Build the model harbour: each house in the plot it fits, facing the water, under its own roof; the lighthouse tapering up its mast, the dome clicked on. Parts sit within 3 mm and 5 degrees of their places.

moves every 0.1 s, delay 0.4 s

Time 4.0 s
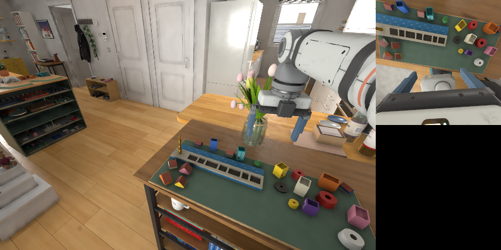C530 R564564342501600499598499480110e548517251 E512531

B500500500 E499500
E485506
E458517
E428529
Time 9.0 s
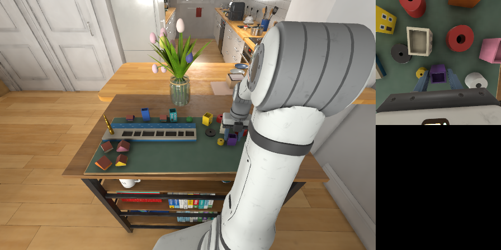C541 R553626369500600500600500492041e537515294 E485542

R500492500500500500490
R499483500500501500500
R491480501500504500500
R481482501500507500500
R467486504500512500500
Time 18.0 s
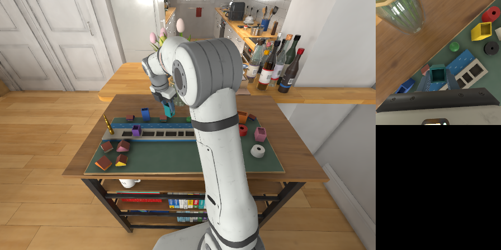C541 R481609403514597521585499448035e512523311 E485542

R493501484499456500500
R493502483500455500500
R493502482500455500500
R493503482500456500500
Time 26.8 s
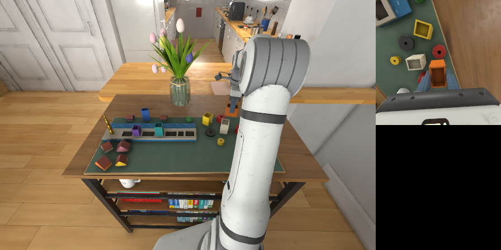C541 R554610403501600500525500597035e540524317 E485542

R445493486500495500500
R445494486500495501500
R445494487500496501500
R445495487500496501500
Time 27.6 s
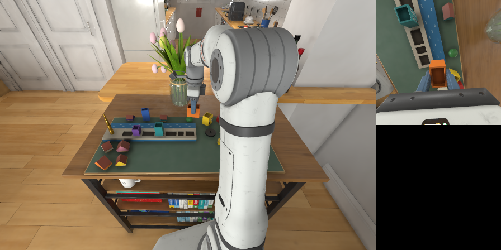C541 R508603392501600500512500599035e526518305 E485542

R445500487500495501500
R447502487500496501500
R451504488500497500500
R463510491500497500500
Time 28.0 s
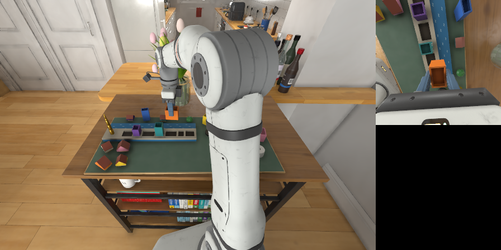C541 R484602386501600500506500600035e519519303 E485542

R476517494
R490527497
R497534499
R500530501
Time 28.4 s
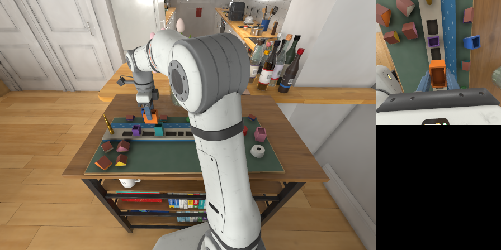C541 R462603380502600500500500600035e511520304 E485542

R501520500
R501509500
R500503500
R500500500
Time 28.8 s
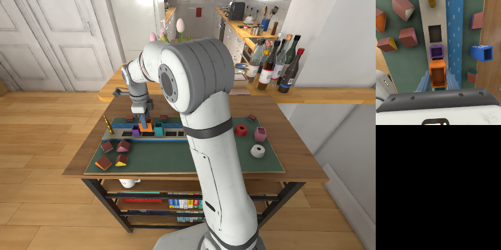C541 R458615379501600500499500600035e507523307 E485542

hold
hold
hold
R500501500
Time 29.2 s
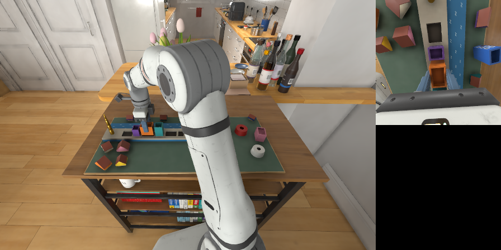C541 R458619379501600500499500600035e506524309 E485542

R500503500
R500505500
R500505500
R500506499
R500506500
R500505500
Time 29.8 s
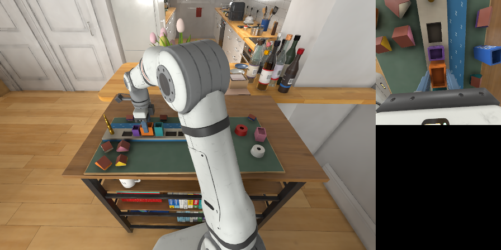C541 R458620379501600500499500600035e506524309 E485542

hold
hold
R500500500
hold
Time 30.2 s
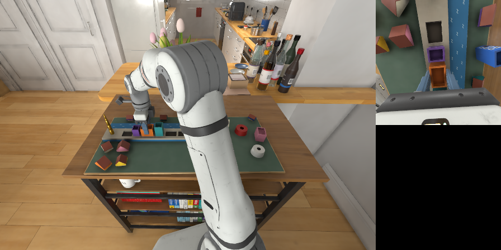C541 R458622379501600500499500600035e505524309 E485542

hold
hold
R500500500500500500515
R500500500500500500512
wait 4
R500498500
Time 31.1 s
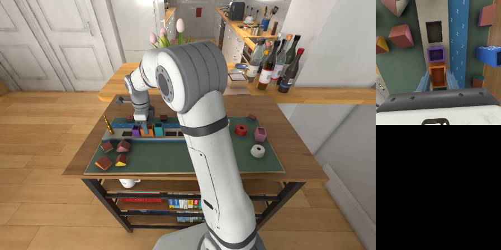C541 R458622379501600500499500600035e505524310 E485542

R500491500
R500483500
R500475503500504500500
R498471508500511500503
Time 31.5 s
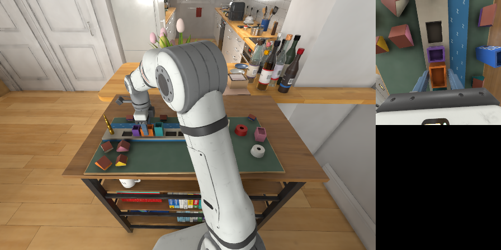C541 R458622379501600500499500600047e505524310 E485542

R495476519500523500500
R492485528500535500500
R491492534500541500500
R490496535500543500500
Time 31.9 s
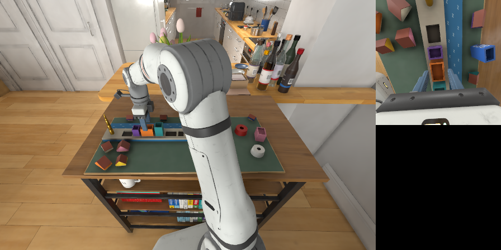C541 R458614380501600500504500600047e506523308 E485542

R490499535500544500500
R490502535500544501500
R491506533500541501500
R493508528501536500500
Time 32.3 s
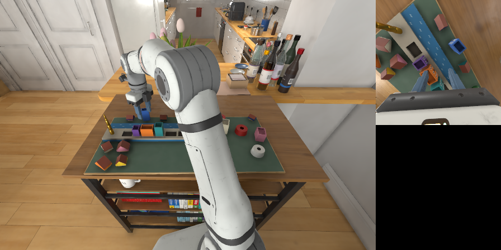C541 R455608392501600500552499585050e503527314 E485542

R495511520501525500500
R497511511500515500500
R499507504
R499502501
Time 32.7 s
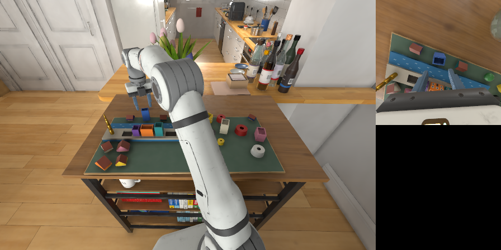C541 R450609406501600500592500539050e498537327 E485542

R500499500501500500500
hold
hold
R500506499
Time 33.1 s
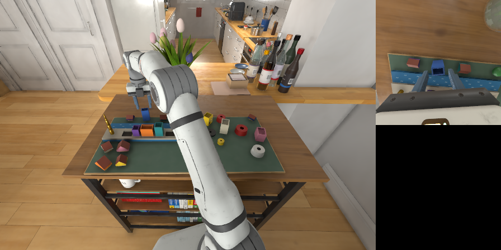C541 R449613411501600500598499520050e496542332 E485542

R500512499
R500516500
R500517500
R500513500
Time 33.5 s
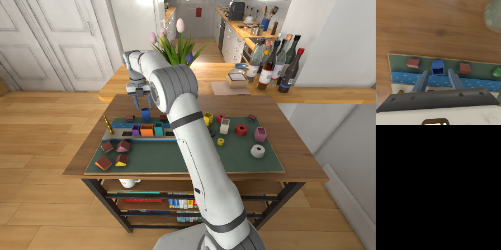C541 R449613411501600501598499520050e496542332 E485542

R500507500500499500478
R500503500
R500502499
hold
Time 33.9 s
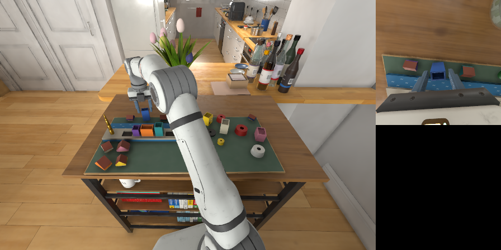C541 R449619411501600501598499520050e495542332 E485542

hold
hold
hold
R500491500500500500490
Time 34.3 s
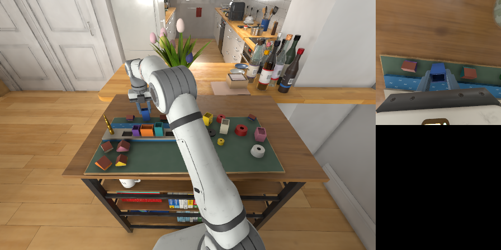C541 R449621411501600501598499521035e495543332 E485542

R502483499500502500500
R509478494500510501500
R519479488500520501500
R530483480500531500500
R537488474500540500500
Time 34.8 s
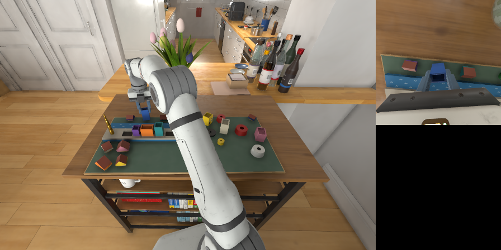C541 R449619411501600501598499521035e495543332 E485542

R540492472500544500500
R542494472499545500500
R541497472499545500500
R541499472500544499500
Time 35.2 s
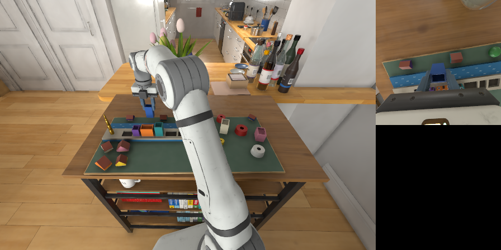C541 R458612404501600501599500486035e501535326 E485542

R541500472500544499500
R540502473499543500500
R536505476499539500500
R529508480500532500500
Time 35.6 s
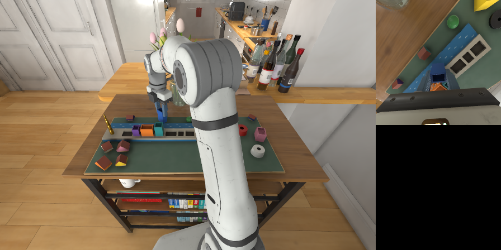C541 R476610393501600501569500428035e512524313 E485542

R518510487500521499500
R510510493500511499500
R504507498
R501502500500501500500
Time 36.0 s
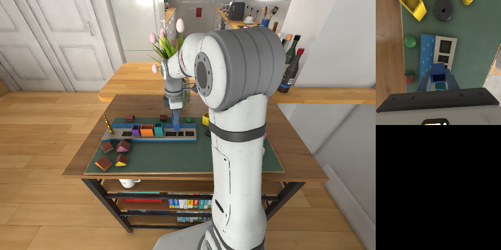C541 R492611382501600500516500401035e520518302 E485542

hold
hold
R500500499
R500502499
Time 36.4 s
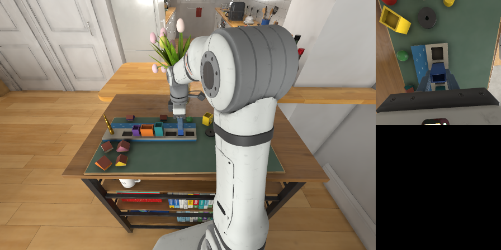C541 R496615379502600500501500400035e522517299 E485542

R500505500
R500506500
R501506500
R501505500
R500505500
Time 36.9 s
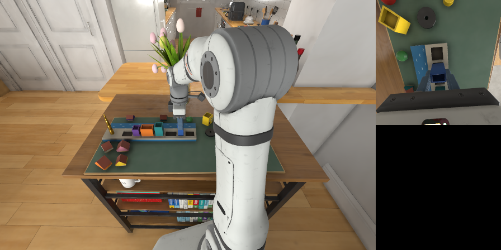C541 R496616379502600500501500400035e522517299 E485542

R500503500
R500500500
hold
hold
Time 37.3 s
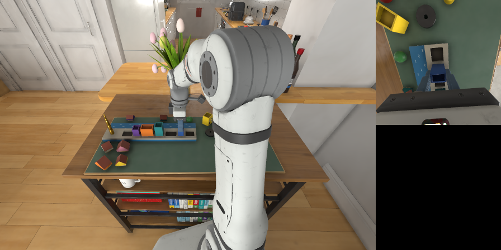C541 R496618379501600500501500400035e522517300 E485542

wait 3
R500500500500500500514
R500500500500500500512
hold
hold
R500499500
R500492500
R500483500
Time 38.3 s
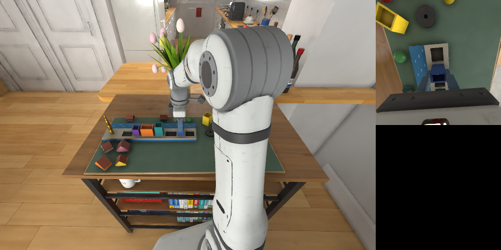C541 R496618379502600500501500400035e522517301 E485542

R504477500500499500500
R510477499500496500503
R523484499500490500500
R536491499500485500500
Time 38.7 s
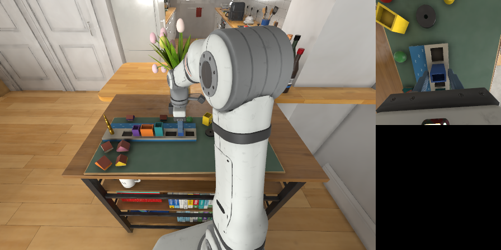C541 R496617379502600500501500400047e522517300 E485542

R544496499500482500500
R546498499500481500500
R546500499500480499500
R546501499500480499500
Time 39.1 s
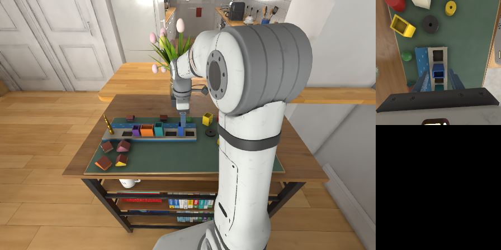C541 R501608379501600500509500400050e525516296 E485542

R546502499500480500500
R546503499500480500500
R546503499500480499500
R545504499500481499500
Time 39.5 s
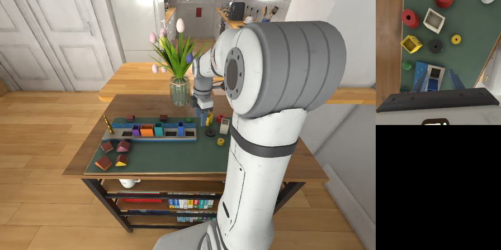C541 R520608379501600500536500407050e529515293 E485542

R545504499500481499500
R546505499500480499500
R546506499500480499500
R546506499500480499500
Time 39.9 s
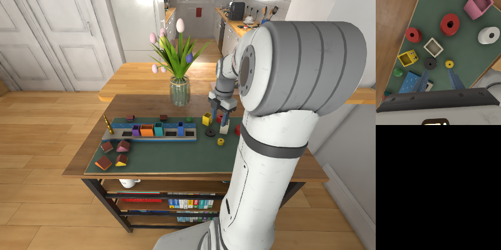C541 R540609378500600500561500421050e533515292 E485542

R546507499500480499500
R545508499499481499500
R544510499499481500500
R541511499500482500500
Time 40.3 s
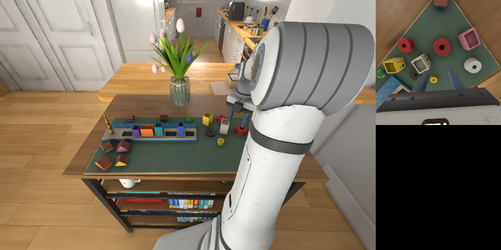C541 R559611378500600500581500442050e538516295 E485542

R531511499500487499500
R519510499500492499500
R508507500500496499500
R503503500
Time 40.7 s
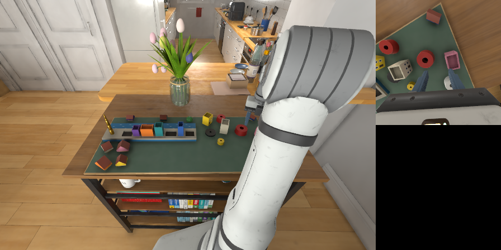C541 R578614378500600499595500467050e545518300 E485542

hold
hold
R500505500
R499511500
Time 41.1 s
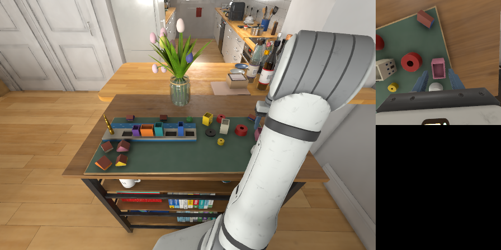C541 R587618377500600499598500481050e549519303 E485542

R500516500
R500517500
R500513500
R500507500500500500478
